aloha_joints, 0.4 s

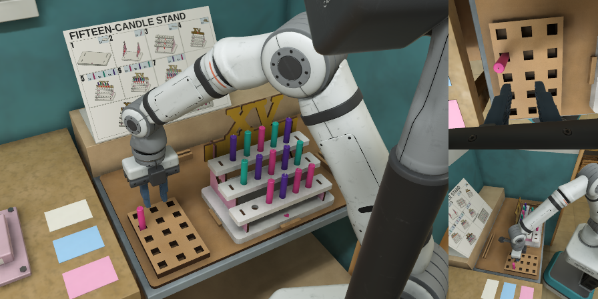R joints -54 29 101 0 50 30, 378 429 926, 0 0 -100, 40 -91 0, 29. Torso joints 455. Base. Camera -337 339 1609, 79 -7 -61, -8 -100 1
[-0.936, 0.502, 1.764, -0.006, 0.877, 0.524, 0.27, 0.455, 0.000, 0.000, 0.000]

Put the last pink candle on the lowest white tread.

[-0.963, 0.623, 1.658, -0.002, 0.857, 0.549, 0.27, 0.455, 0.000, 0.000, 0.000]
